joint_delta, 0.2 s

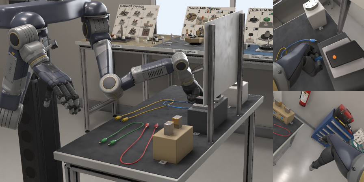R joints 70 54 -23 107 54 -115 -8, 396 -439 1098, 0 0 -100, 100 0 0, 96, tips 15 -12 123, 21 106 124, 4 106 125, -13 107 122, -28 104 102. L joints -35 45 59 83 -56 -85 70, 549 284 885, 26 -22 -94, 5 -97 24, 2, tips 17 -34 106, 18 -57 108, 6 -45 62, -10 -44 55, -22 -42 51. Torso joints 605. Base. Camera 1256 -1455 1519, -49 83 -28, 87 50 -3

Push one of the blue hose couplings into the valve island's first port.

R499500499498499501500500 L513512492477494506507498t502488494i503512493m500500500r500500500l500500500 B500500500
